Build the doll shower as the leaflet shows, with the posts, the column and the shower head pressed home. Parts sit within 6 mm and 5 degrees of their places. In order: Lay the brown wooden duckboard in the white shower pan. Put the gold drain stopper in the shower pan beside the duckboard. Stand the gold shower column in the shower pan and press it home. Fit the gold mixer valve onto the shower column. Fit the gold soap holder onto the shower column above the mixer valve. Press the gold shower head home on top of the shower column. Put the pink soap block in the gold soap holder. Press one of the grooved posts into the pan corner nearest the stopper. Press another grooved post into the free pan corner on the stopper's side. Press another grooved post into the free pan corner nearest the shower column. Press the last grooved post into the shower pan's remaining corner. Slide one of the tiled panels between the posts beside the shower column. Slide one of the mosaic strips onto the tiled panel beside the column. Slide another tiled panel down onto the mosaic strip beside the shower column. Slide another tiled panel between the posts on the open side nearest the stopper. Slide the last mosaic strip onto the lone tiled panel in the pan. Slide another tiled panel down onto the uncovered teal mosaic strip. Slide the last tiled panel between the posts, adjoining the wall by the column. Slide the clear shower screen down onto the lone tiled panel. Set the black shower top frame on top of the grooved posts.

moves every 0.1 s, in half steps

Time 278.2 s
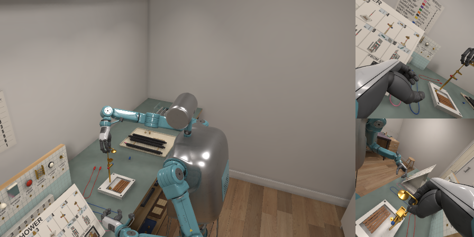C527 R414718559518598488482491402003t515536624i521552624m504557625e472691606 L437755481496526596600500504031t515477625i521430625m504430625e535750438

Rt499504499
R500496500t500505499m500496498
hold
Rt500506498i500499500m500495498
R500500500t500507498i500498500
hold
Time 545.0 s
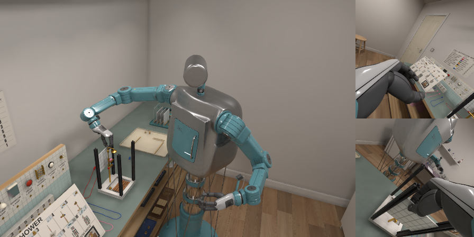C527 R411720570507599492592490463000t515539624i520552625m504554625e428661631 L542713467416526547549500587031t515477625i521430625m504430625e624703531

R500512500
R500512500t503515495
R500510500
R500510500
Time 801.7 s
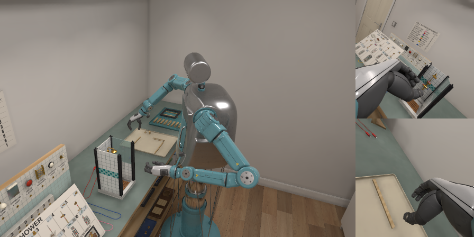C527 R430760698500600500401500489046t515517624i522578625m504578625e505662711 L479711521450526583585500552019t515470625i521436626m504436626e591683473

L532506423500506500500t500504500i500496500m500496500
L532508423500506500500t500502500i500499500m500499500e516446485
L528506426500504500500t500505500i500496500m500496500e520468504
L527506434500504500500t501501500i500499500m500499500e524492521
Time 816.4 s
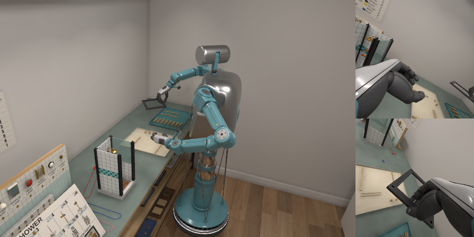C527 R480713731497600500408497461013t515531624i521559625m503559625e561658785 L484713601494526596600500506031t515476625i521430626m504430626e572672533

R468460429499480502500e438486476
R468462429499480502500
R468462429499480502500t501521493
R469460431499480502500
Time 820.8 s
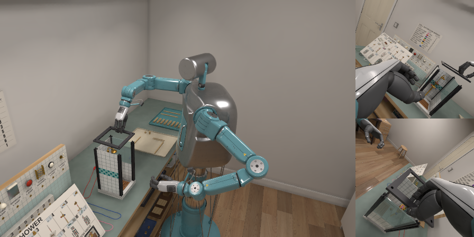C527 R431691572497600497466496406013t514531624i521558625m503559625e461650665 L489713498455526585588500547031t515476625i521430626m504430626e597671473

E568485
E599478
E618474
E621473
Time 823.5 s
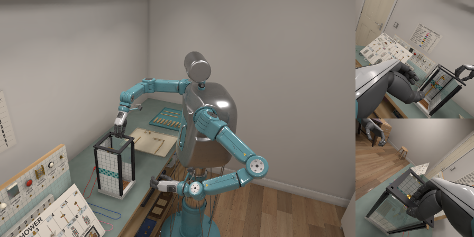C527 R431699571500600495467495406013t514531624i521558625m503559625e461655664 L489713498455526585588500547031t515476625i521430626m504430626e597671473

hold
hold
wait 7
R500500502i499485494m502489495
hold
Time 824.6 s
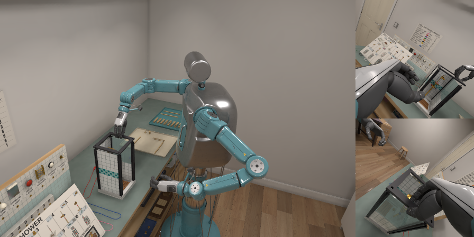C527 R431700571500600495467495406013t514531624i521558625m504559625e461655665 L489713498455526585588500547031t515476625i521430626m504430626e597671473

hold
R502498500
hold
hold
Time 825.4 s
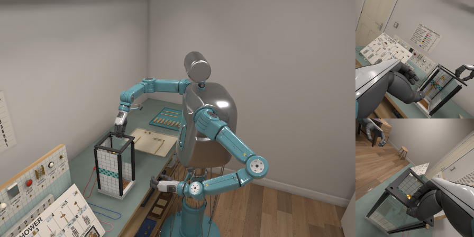C527 R431699571500600495467495406013t514530624i520558625m505559625e461655665 L489713498455526585588500547031t515476625i521430626m504430626e597671473

hold
Rt502518494i500488495m499490495
Rt502516495i500489496m499491496
Rt502515496i500490496
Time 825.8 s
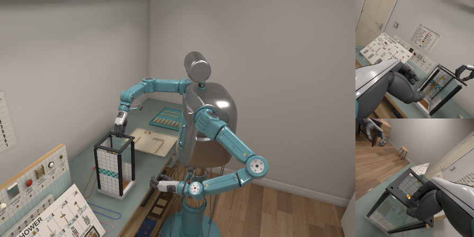C527 R431699571500600495467495406013t514530624i521558625m504559625e461655665 L489713498455526585588500547031t515476625i521430626m504430626e597671473

Rt501514496i500491496m501492496
Ri500492497
Rt501513496m501493497
hold
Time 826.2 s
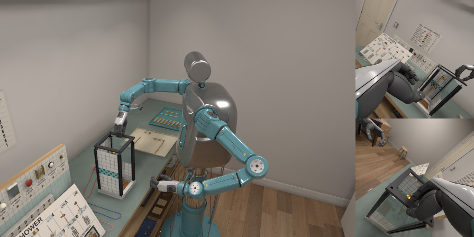C527 R431699571500600495467495406013t514530624i521558625m505558625e461655665 L489713498455526585588500547031t515476625i521430626m504430626e597671473

Rt501513497
Rt501512497i499493497
hold
hold
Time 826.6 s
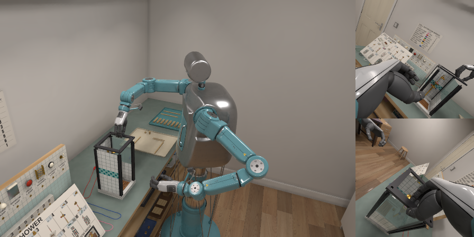C527 R431699571500600495467495406014t515529624i521558625m505558625e461655665 L489713498455526585588500547031t515476625i521430626m504430626e597671473

hold
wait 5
Ri500493498
hold
R498500498
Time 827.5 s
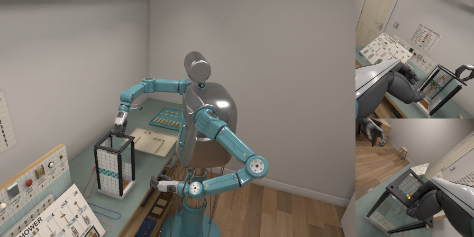C527 R431699571500600495467495406014t515529624i521558625m505558625e461655665 L489713498455526585588500547031t515476625i521430626m504430626e597671473

R498502498500500502500
R498504498502500504500
R498504498
R500502498502498502500
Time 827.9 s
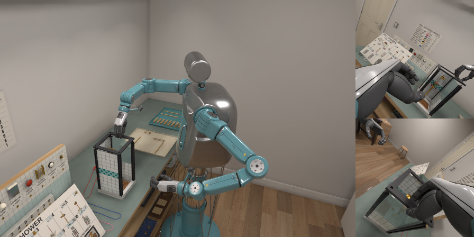C527 R430700571498600496467496406014t515529624i521558625m505558625e461655664 L489713498455526585588500547031t515476625i521430626m504430626e597671473

hold
hold
R498498500498502500500
R498500502498502498500
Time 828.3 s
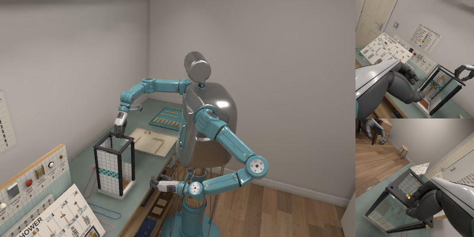C527 R430700571498600496467496406014t515529624i521558625m505558625e461655664 L489713498455526585588500547031t515476625i521430626m504430626e597671473

hold
R500504500
R500506500
R500506500
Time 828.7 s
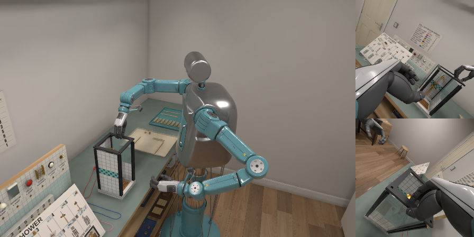C527 R430701571499600496467496406014t515529624i521558625m505558625e461656664 L489713498455526585588500547031t515476625i521430626m504430626e597671473

hold
hold
hold
hold
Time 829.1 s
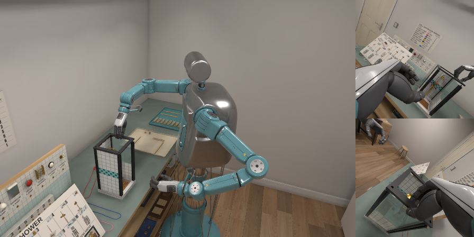C527 R430701571499600496467496406014t515529624i521558625m505558625e461656664 L489713498455526585588500547031t515476625i521430626m504430626e597671473

R502500500
R502500500502500500500
R500502500504500498500
R500502498
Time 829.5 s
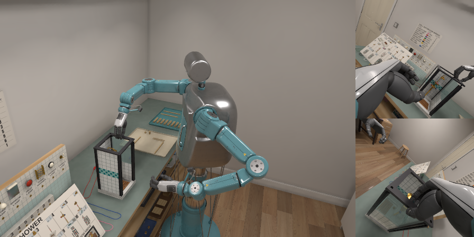C527 R430701571500600498467498406014t515529624i521558625m505558625e461656664 L489713498455526585588500547031t515476625i521430626m504430626e597671473

R500502498502500498500
hold
R500498500502500500500
hold
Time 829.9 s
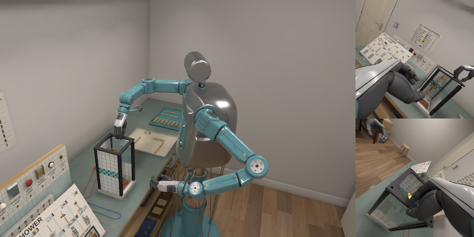C527 R430701571500600499467499406014t515529624i521558625m505558625e461655663 L489713498455526585588500547031t515476625i521430626m504430626e597671473

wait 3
R502500500
hold
R502502500498500500500
R500504500496500500500
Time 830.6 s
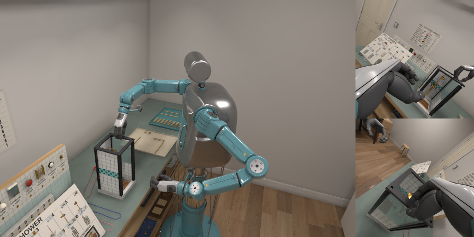C527 R431702571500600499467499406014t515529624i521558625m505558625e461655663 L489713498455526585588500547031t515476625i521430626m504430626e597671473

R500506500496500502500
R500506500
R500504500498500502500
R500504502496500502500
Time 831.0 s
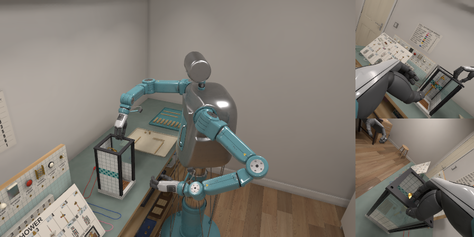C527 R431703571499600497467497406014t515529624i521558625m505558625e461657664 L489713498455526585588500547031t515476625i521430626m504430626e597671473

R500506502
hold
R500504500498500502500
R500504500496500502500
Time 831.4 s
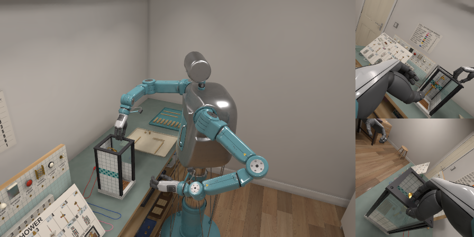C527 R430704571499600495467495406014t515529624i521558625m505558625e462658665 L489713498455526585588500547031t515476625i521430626m504430626e597671473

R500504500498500500500
hold
R500500500
hold
hold
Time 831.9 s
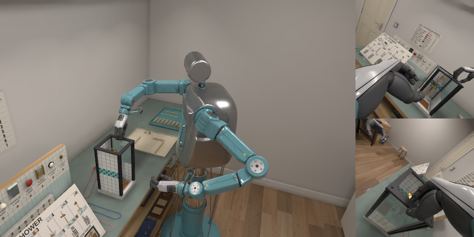C527 R430704571498600494467494406014t515529624i521558625m505558625e462658665 L489713498455526585588500547031t515476625i521430626m504430626e597671473

hold
Rt502512497
hold
Rt501508498i500496499m500495498
R502500502502500500500t500502500i500499500m500499500
Rt500499500i500501500m500501500
R502496502t500498500i500501500m500502500
R500492502t500498500i500502500
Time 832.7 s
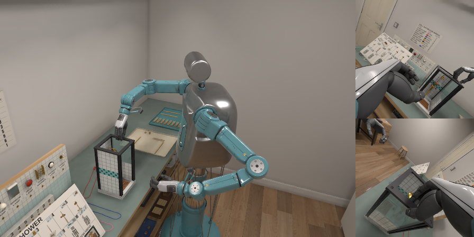C527 R431703571498600495467495406017t515528625i522560625m505560626e462658665 L489713498455526585588500547031t515476625i521430626m504430626e597671473

R500482500t500498500i500502500m500502500
R500476500t500494500i500509500m500509500
R502470502t500491500i500513500m500513500
R501468506t500499500i500504500m500504500
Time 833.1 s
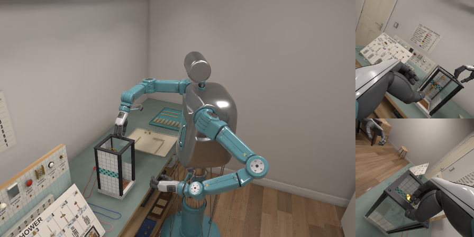C527 R431699572498600495467494406030t515522625i522568626m504568626e461655666 L489713498455526585588500547031t515476625i521430626m504430626e597671473

R503466514502500498500t500497500i499505500m500505500
R504462520
R505458529504500498500t500495500i500506500m500506500
R507456535t500499500i500502500m500502500
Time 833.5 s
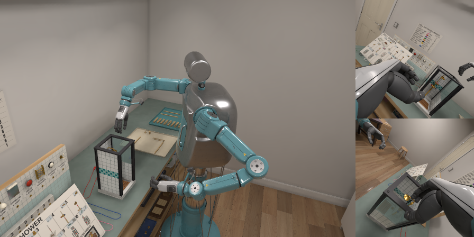C527 R432691576499600496467496406038t515520625i521573626m504573626e462651669 L489713498455526585588500547031t515476625i521430626m504430626e597671473

R506456537504500498500t500497500i500504500m500504500
R506456537504502498500
R507460535504502498500t500497500i500503500m500503500
R507466531504500498500i500502500m500502500
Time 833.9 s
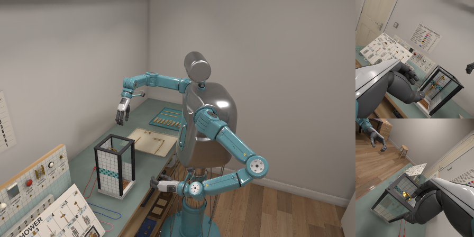C527 R433682584500600499466499406044t515517625i521576626m504576626e464647674 L489713498455526585588500547031t515476625i521430626m504430626e597671473

R504474522504500498500
R503484512
R502492504
hold
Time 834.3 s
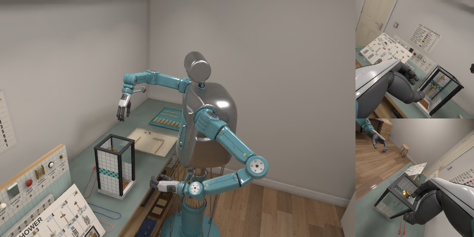C527 R434678587500600501466501406046t515516625i521577626m504578626e465645676 L489713498455526585588500547031t515476625i521430626m504430626e597671473

hold
hold
hold
hold
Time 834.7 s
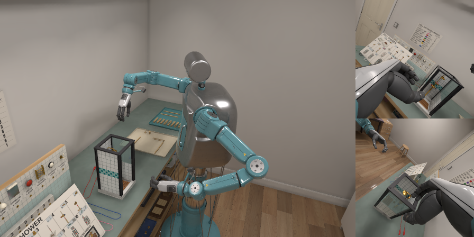C527 R434678587500600501466501406046t515516625i521577626m504578626e465645676 L489713498455526585588500547031t515476625i521430626m504430626e597671473

hold
hold
hold
hold
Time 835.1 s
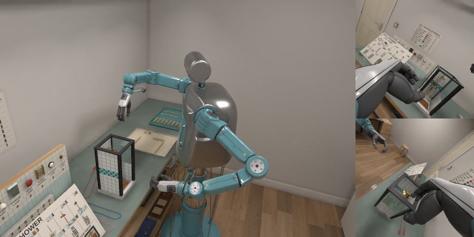C527 R434678587500600501466501406046t515516625i521577626m504578626e465645676 L489713498455526585588500547031t515476625i521430626m504430626e597671473

done
